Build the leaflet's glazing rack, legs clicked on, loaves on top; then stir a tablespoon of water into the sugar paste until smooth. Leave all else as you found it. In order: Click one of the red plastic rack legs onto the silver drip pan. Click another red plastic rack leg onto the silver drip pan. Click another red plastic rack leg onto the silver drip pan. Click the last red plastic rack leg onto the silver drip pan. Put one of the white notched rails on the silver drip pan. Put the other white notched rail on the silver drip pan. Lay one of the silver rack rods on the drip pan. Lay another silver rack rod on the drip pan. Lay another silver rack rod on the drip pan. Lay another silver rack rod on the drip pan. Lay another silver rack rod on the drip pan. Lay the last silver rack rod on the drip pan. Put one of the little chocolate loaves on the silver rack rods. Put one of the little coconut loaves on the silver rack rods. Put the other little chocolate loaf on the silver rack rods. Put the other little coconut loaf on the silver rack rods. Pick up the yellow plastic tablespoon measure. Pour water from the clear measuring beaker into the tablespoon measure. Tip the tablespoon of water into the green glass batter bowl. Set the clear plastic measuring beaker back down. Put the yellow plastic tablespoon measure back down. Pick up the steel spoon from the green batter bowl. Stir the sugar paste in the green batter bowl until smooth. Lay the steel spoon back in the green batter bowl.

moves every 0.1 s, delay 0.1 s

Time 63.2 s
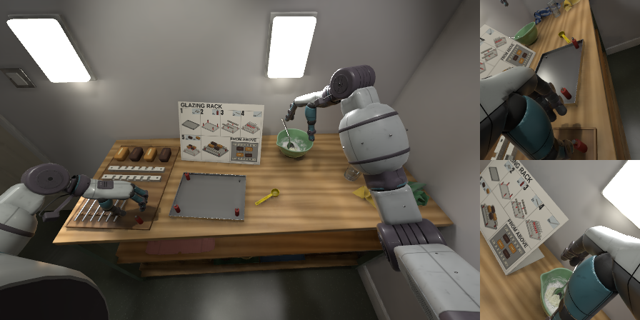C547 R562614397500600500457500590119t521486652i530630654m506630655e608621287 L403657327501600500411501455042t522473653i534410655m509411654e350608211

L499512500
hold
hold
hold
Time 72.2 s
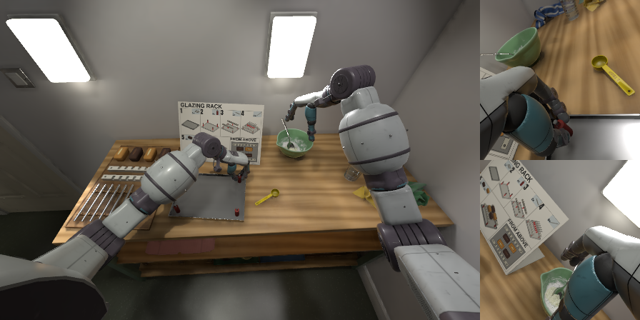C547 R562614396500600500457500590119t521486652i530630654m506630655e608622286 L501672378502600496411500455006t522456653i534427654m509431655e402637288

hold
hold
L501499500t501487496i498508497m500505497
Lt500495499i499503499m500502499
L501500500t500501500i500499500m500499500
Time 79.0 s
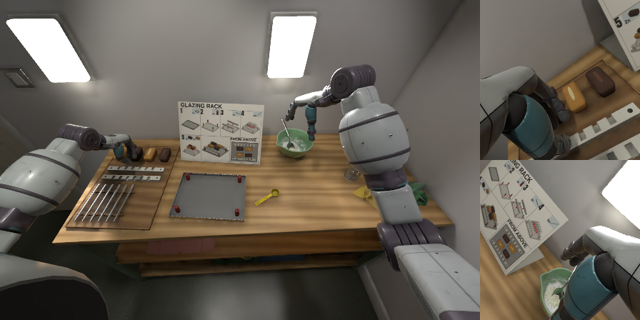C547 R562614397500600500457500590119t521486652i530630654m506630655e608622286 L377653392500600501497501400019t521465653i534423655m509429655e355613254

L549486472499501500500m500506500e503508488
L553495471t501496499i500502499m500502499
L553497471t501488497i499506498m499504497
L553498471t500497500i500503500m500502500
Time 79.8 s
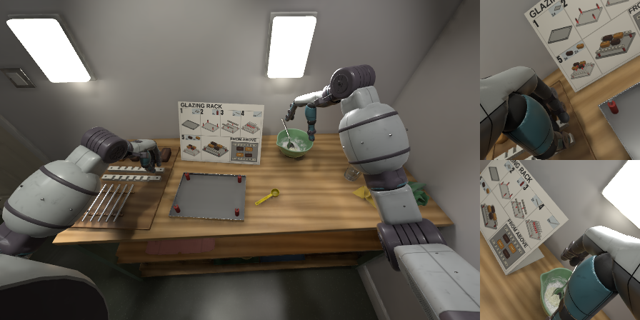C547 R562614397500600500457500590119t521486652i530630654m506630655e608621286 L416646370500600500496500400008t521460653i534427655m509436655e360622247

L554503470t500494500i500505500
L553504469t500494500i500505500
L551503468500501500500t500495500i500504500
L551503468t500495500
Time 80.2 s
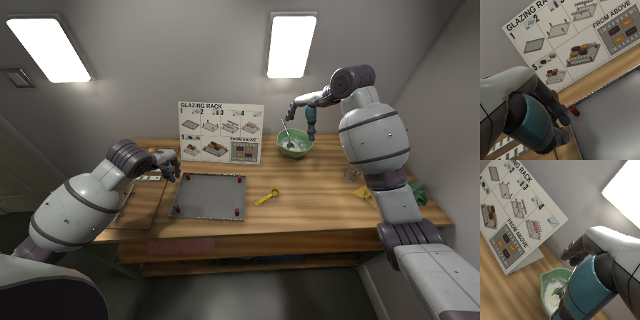C547 R562614397500600500457500590119t521486652i530630654m506630655e608621286 L439647357500600500496500400000t522454653i534433655m509436655e367630247

L551505468499501500500t500495498i499503499m500502499
L552508469t501487496i498507498m499506497
L549511472t502480492i498510496m499509495
L536517481i498510496m499509495
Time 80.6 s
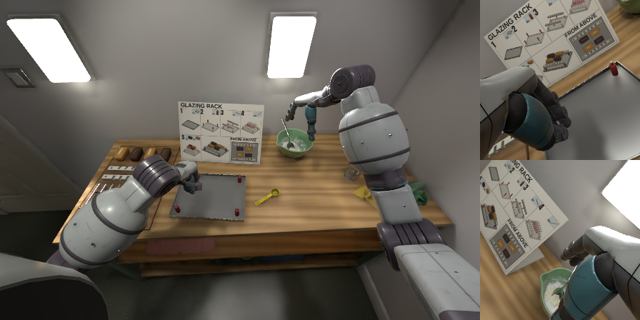C547 R562614397500600500457500590119t521486652i530630654m506630655e608621287 L460649344500600500495500400000t522449653i533436654m509437654e378639248

L519520490
L506517496
L500511499500501499500
L499505501
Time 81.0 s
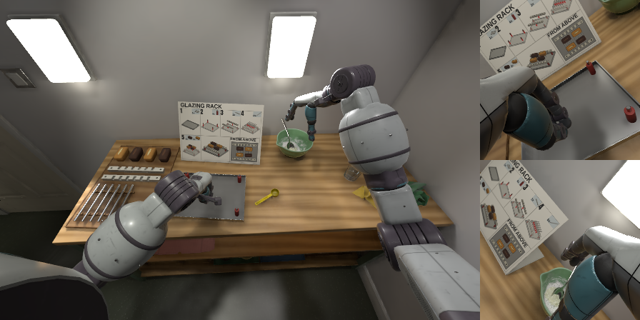C547 R562614397500600500457500590119t521486652i530630654m506630655e608621286 L470656338499600500495500400000t522447652i533437654m509438653e385644245

hold
hold
hold
L495489502t502483493i498508496m499507496
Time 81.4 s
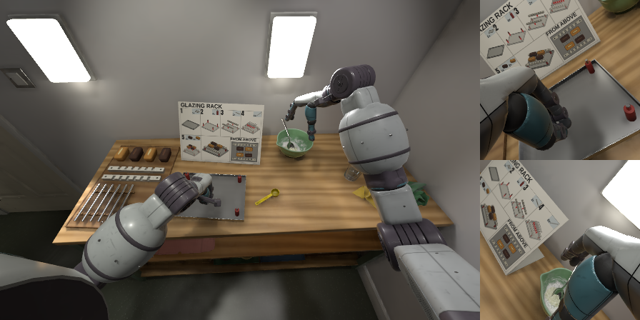C547 R562614397500600500457500590119t521486652i530630654m506630655e608621286 L470657339500600500494500400000t522447652i533437654m509438653e385644244

L487479507t501492496i499501498m499500498
L472477516t500510500i502487501m500487501
L458484524t499522502i502482501m500479501
L449487528500499500500t499523502i500481501
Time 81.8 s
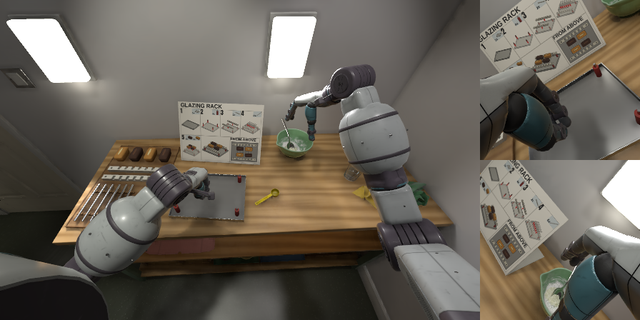C547 R562614397500600500457500590119t521486652i530630654m506630655e608622286 L462650343500600500494500400000t522450651i534431654m509431653e378639248

L448490528t500515501i499487500m500487501
L448493527m500495500
L448497527
L448497529500499500500
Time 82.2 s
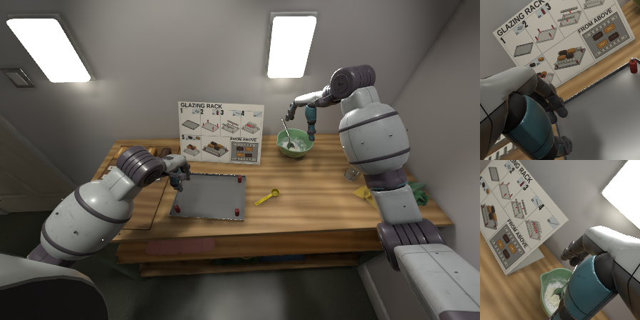C547 R562614397500600500457500590119t521486652i530630654m506630655e608622286 L444646353500600500495500400035t521469653i534415655m509414655e369632247

L448496530
L448496530
L450500529
L450501530
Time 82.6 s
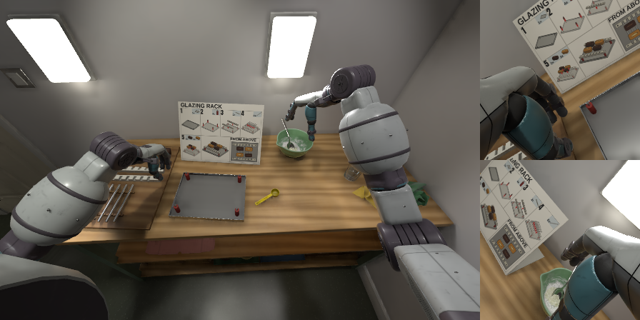C547 R562614397500600500457500590119t521486652i530630654m506630655e608622286 L422645365501600499495499400036t521470653i534414655m509414654e361623246

L449501532501499501500
L449504531
L449507530
L450510529501499500500
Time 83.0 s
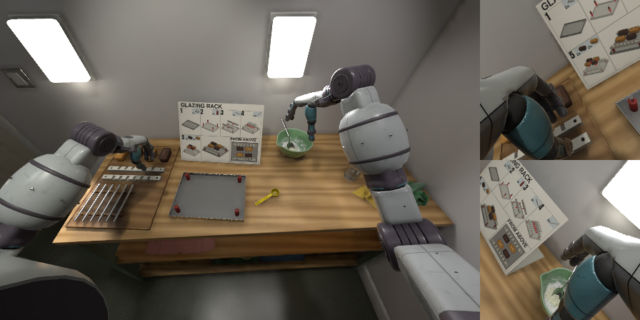C547 R562614397500600500457500590119t521486652i530630654m506630655e608622286 L398646380500600499496499400036t521470653i534414655m509414654e356616250

L451512530
L455519527
L460528522
L474532513
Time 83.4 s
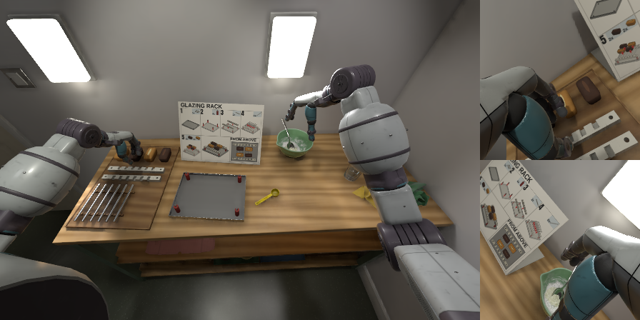C547 R562614397500600500457500590119t521486652i530630654m506630655e608621286 L380651390501600500497500400036t521470653i534414655m509414654e355614254

L489530506
L498521502
L500513501
L500506501
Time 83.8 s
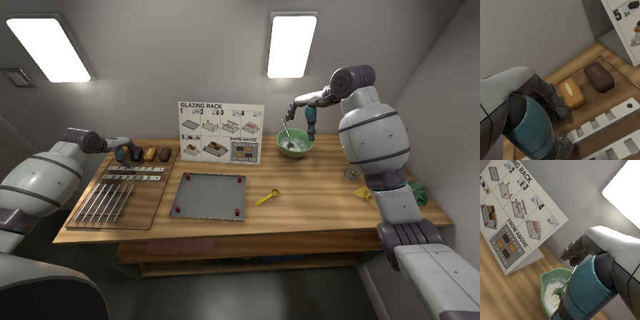C547 R562614397500600500457500590119t521486652i530630654m506630655e608621286 L373663394500600500497500400036t521470653i534414655m509414654e357617255

hold
hold
hold
L500507500
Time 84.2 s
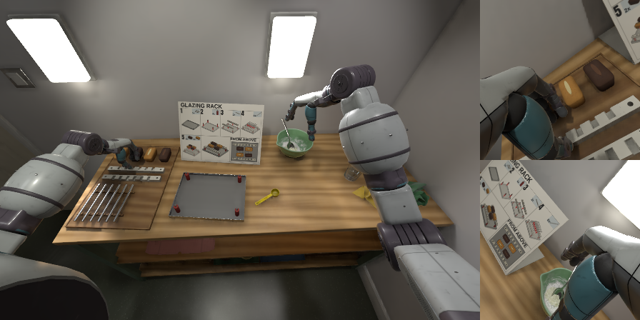C547 R562614397500600500457500590119t521486652i530630654m506630655e608621286 L373664394500600500497500400036t521470653i534414655m509414654e358617255

L500515500
L500519501
L500518501
L500517501
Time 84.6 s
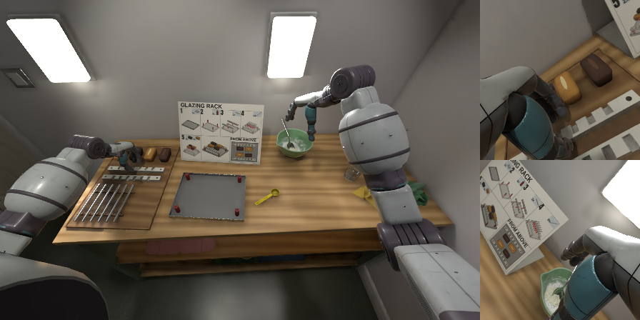C547 R562614397500600500457500590119t521486652i530630654m506630655e608622286 L373670394500600500497500400036t521470653i534414655m509414654e359619255

L500517500
L500513500
L500509499
L500505499
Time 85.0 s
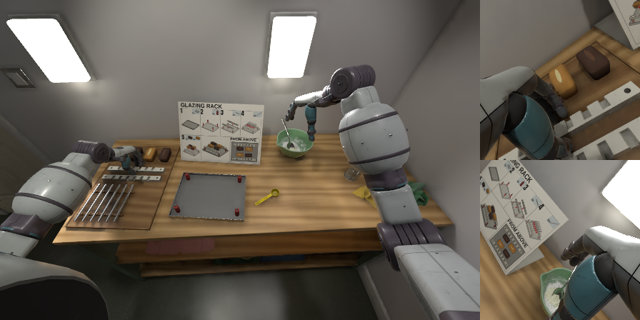C547 R562614397500600500457500590119t521486652i530630654m506630655e608621286 L373676394500600500497500400036t521470653i534414655m509414654e361621255

hold
hold
Lt500498500i500502500m500501500
Lt500495500i500505500m500505500
hold
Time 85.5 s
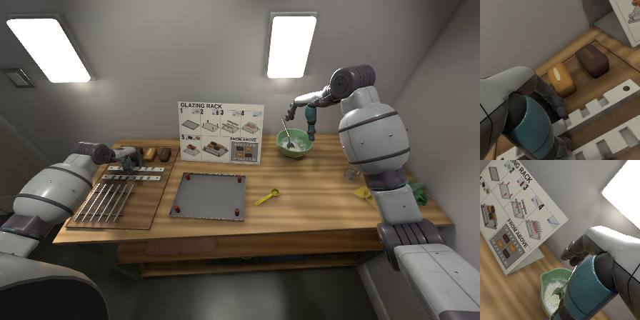C547 R562614397500600500457500590119t521486652i530630654m506630655e608622286 L373677394500600500497500400033t522469653i534416655m509416654e361621255

Lt500495500i500505500m500505500
Lt500496500i500505500m500505500
Lt500496500i500505500m500505500
Lt500496500i500505500m500505500
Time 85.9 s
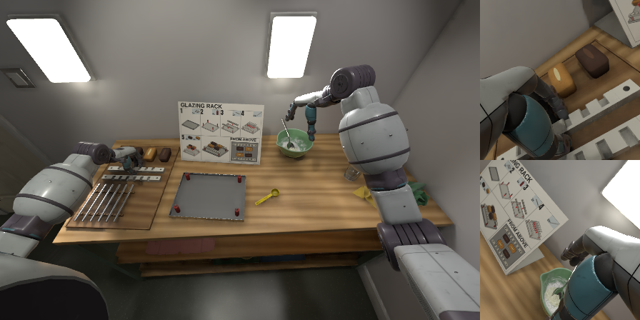C547 R562614397500600500457500590119t521486652i530630654m506630655e608621286 L373677394500600500497500400022t522464653i534422655m509422655e361621255

Lt500499500i500501500m500501500
Lt500491498i499503499m499503499
Lt501483495i498507497m499506497
Lt502478493i498510497m499509496
Lt502480494
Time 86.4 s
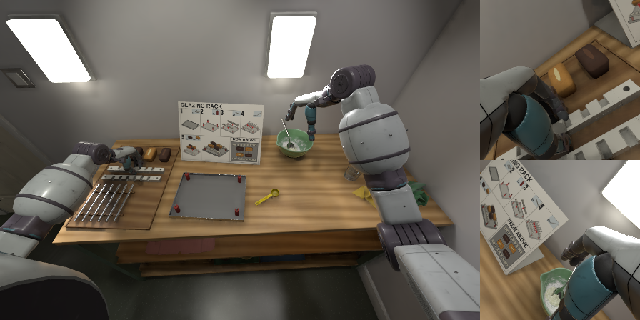C547 R562614397500600500457500590119t521486652i530630654m506630655e608622286 L373677394500600500497500400019t521462653i533423654m509423654e361621255

Lt502480494i499511497m500510496
hold
L500499500
L500496500
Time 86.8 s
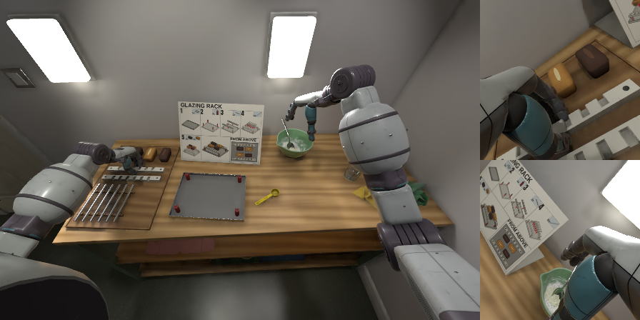C547 R562614397500600500457500590119t521486652i530630654m506630655e608621286 L373677394500600500497500400018t521462653i534424655m510423654e361621255

L500492500
L501485500
L502480499
L501477499
